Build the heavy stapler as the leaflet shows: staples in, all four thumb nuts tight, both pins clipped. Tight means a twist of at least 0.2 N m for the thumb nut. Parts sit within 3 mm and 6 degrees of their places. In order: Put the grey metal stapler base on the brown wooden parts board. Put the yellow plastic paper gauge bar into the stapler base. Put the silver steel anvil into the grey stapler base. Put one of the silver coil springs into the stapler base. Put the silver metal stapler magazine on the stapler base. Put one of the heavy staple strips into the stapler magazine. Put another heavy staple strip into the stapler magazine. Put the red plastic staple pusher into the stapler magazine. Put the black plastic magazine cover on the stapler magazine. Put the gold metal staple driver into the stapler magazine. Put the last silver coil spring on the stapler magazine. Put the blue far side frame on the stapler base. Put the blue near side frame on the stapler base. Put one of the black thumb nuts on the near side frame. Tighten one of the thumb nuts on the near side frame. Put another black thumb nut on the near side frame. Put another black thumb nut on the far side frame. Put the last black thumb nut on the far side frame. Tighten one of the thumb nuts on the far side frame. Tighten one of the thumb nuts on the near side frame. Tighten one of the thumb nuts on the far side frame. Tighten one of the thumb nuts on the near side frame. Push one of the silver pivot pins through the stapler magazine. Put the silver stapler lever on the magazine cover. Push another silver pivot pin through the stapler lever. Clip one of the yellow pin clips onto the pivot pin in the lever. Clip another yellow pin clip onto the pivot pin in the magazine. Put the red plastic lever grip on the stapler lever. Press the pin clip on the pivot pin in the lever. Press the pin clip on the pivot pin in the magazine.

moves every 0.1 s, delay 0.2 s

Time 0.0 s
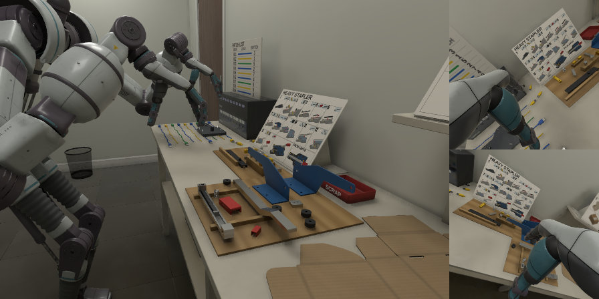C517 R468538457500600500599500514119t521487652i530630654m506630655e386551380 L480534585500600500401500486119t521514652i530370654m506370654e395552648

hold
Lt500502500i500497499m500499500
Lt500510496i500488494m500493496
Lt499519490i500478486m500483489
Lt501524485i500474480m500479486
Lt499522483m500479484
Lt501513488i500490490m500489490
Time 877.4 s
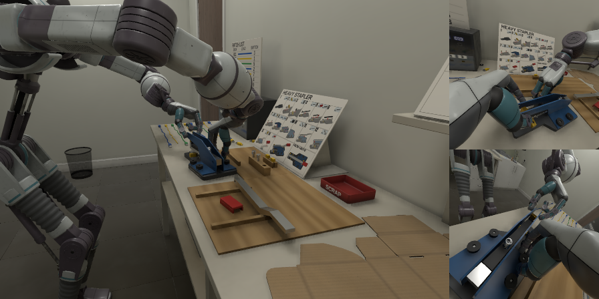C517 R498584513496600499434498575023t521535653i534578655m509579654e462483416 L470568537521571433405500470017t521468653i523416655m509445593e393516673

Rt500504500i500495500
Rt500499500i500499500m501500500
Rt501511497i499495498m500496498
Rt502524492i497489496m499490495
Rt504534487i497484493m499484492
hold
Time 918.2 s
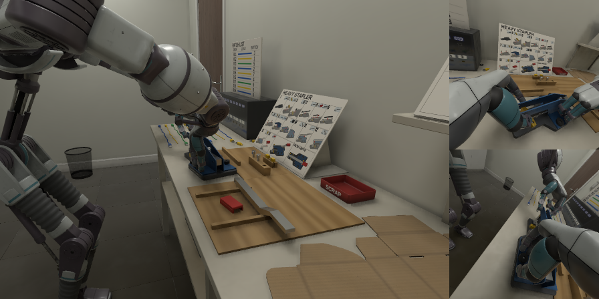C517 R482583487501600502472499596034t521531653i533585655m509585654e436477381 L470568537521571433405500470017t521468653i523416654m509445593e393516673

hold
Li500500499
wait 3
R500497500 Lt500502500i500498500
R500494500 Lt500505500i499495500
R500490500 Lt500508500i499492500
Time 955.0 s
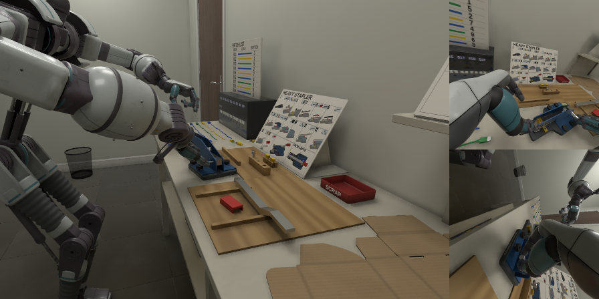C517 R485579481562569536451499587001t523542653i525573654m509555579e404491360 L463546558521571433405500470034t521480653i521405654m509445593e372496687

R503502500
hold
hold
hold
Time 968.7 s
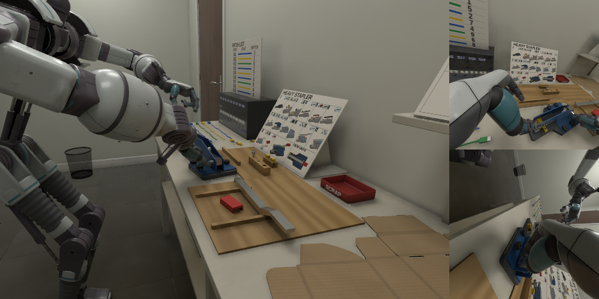C517 R487580482562569536451499587000t522550652i525568654m509555584e406492361 L463546558521571433405500470034t521480653i521405654m509445593e372496687

R499498498t500496500i500502500
R499498499t500501500
hold
hold
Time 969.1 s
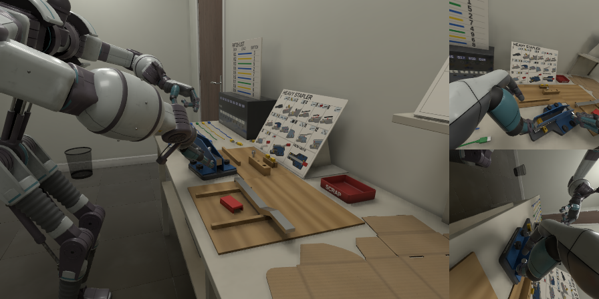C517 R487579481563569536451499587014t521533653i523580655m509554592e405491361 L463546558521571433405500470034t521480653i521405654m509445593e372496687

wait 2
R501501500
R502501500
R503500501
R504499502
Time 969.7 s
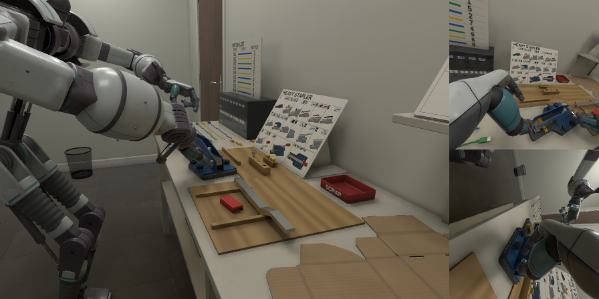C517 R487579481563569536451499587011t521535653i523580655m509554592e405491361 L463546558521571433405500470034t521480653i521405654m509445593e372496687

R505499503
R505500503
R504500502
R503500501
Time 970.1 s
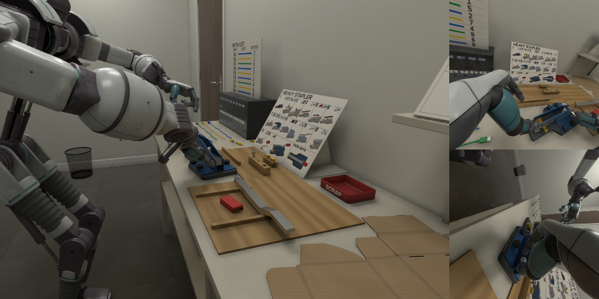C517 R489579482562569536451499587011t521535653i523580655m509554592e406492362 L463546558521571433405500470034t521480653i521405654m509445593e372496687

hold
hold
hold
hold
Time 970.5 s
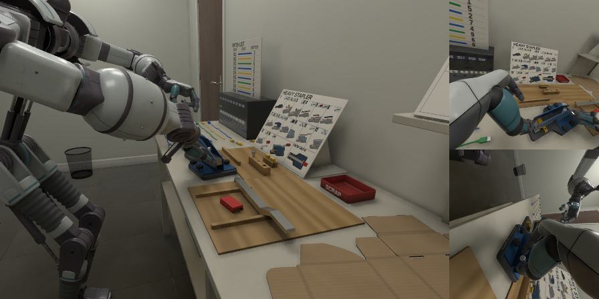C517 R490579483563569536451499587011t521535653i523580655m509554592e407492362 L463546558521571433405500470034t521480653i521405654m509445593e372496687

Rt500504500i500495500
Rt500505500i500494500
Rt500505500i501494500
Rt500505500i501493500
Rt500504500i500498500
R501500500t500505500
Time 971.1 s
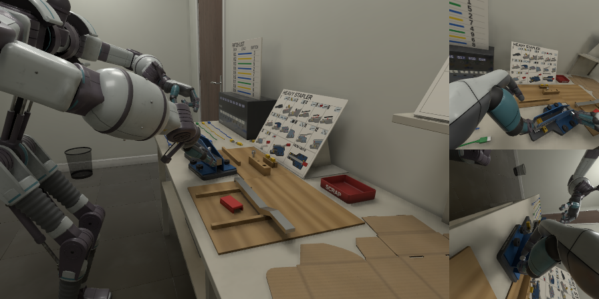C517 R490579483563569536451499587004t521540653i524575655m509554592e407492362 L463546558521571433405500470034t521480653i521405654m509445593e372496687

Rt500503499i501494498
Rt501506498i502489497m500500497
Rt501510497i503486496m500499496
Rt501510497i502487496
Rm500500496
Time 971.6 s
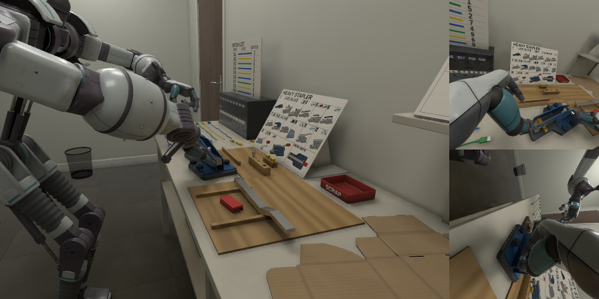C517 R490579483562569536451499587002t522541654i524574656m509554592e407492362 L463546558521571433405500470034t521480653i521405654m509445593e372496687

Rm500500496
R500501500m500500496
R500501501m500500496
hold
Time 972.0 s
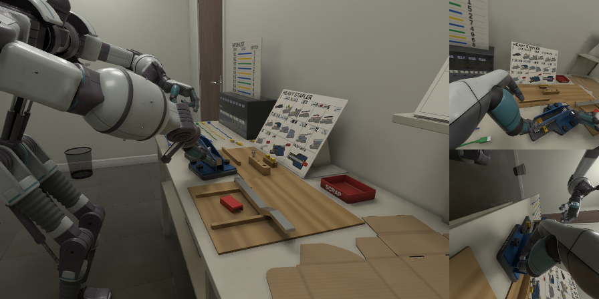C517 R490579483563569536451499587002t522541653i524573655m509554587e407492362 L463546558521571433405500470034t521480653i521405654m509445593e372496687

Rm500500496
hold
Rm500501497
R501501500
hold
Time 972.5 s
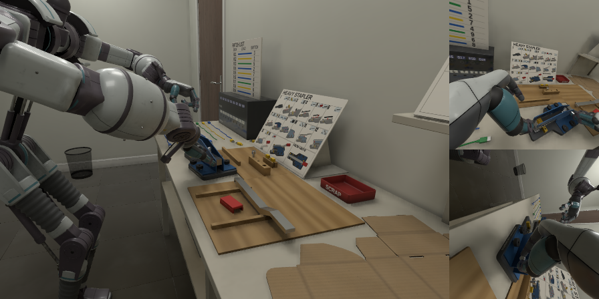C517 R490579483563569536451499587002t521541653i524573655m509554581e407492362 L463546558521571433405500470034t521480653i521405654m509445593e372496687

R502501499m500501499
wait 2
R501502500
hold
R501502501
hold
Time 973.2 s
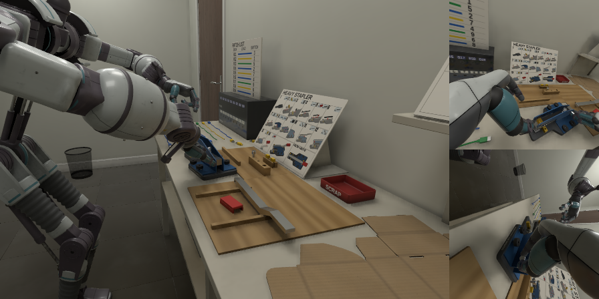C517 R490579483563569536451499587003t521541653i524573655m509556579e407492362 L463546558521571433405500470034t521480653i521405654m509445593e372496687

R500502501
hold
R501502501
R501502500
R502502500
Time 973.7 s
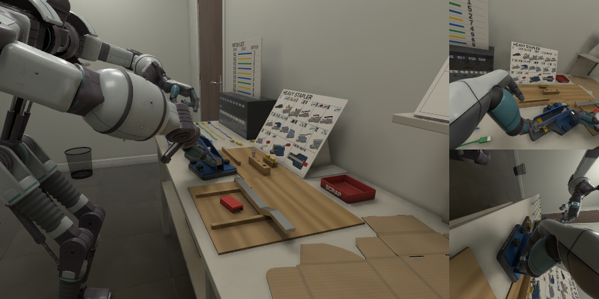C517 R490579483563569536451499587003t521541653i524572655m509556579e407492362 L463546558521571433405500470034t521480653i521405654m509445593e372496687

hold
R502502499
hold
R501501500
R502501501
R502501501e503497502
hold
R502500501
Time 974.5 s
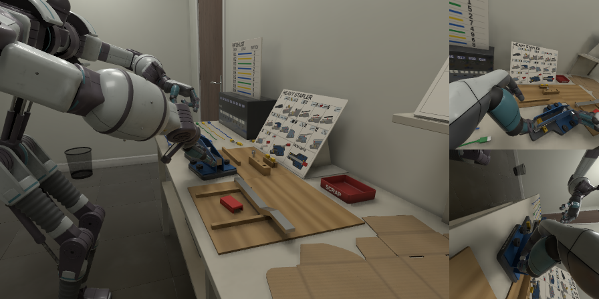C517 R490579483563569536451499587003t521541653i524572655m509556579e408492362 L463546558521571433405500470034t521480653i521405654m509445593e372496687

hold
hold
hold
hold
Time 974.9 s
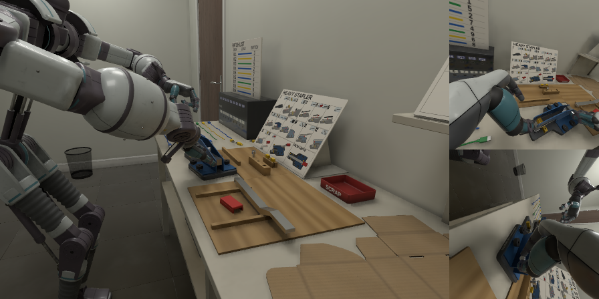C517 R490579483562569536451499587003t521541653i524572655m509556579e408491363 L463546558521571433405500470034t521480653i521405654m509445593e372495687

R501501501
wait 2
R501502502
hold
Ri501490497
R501502502
hold
R500502502
R500502502
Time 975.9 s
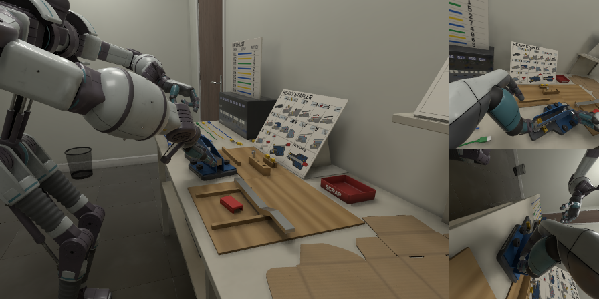C517 R490579483563569536451499587003t521540654i524572655m509556579e408491363 L463546558521571433405500470034t521480653i521405654m509445593e372495687

hold
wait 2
Rt501506499i501496499
Rt500501500i500499500
Rt500499500i500501500
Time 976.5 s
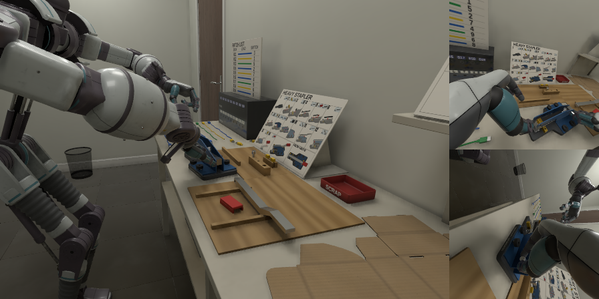C517 R490579483563569536451499587003t521540654i524571655m509556579e408491363 L463546558521571433405500470034t521480653i521405654m509445593e372495687

hold
Rt500499500i500501500
Rt500499500i500502500
Rt500495500i499506500m500500501
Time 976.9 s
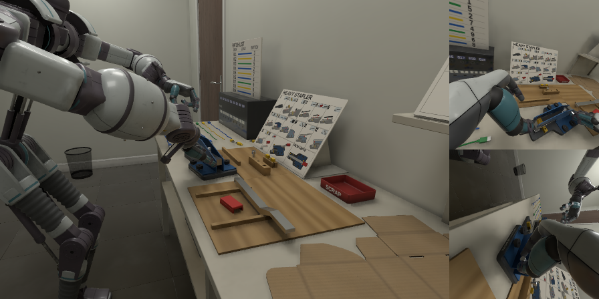C517 R490580484563569536451499587005t521538654i524572655m509556579e408492363 L463546558521571433405500470034t521480653i521405654m509445593e372495687

Ri499508499m500501504
Rt501496499i499508499m500500506
Rt500498499i499507500m500499510
hold
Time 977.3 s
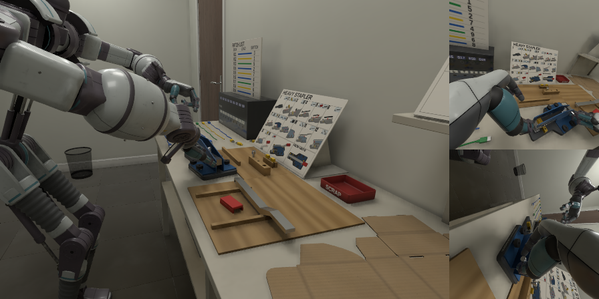C517 R490580484563569536451499587010t521535654i524576655m509556580e408492363 L463546558521571433405500470034t521480653i521405654m509445593e372495687

Rt500503500i500501501m499499508
R500499499t500504500m499500504
R499499498t500508499i500495499m500500499
R498499498t501512497i501490497m500500496
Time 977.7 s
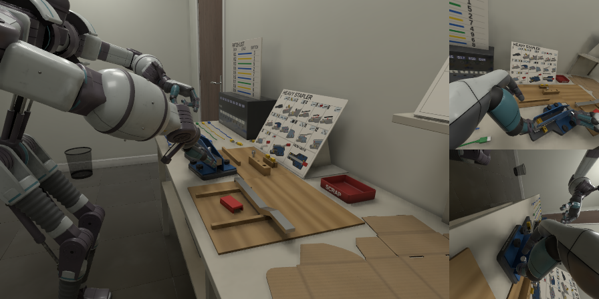C517 R490580484562569536451499587013t521534653i523581654m509554590e408492363 L463546558521571433405500470034t521480653i521405654m509445593e372495687

R497499498i501490497
R498499498m500500496
R498499498m500500496
Ri501496499m500500496
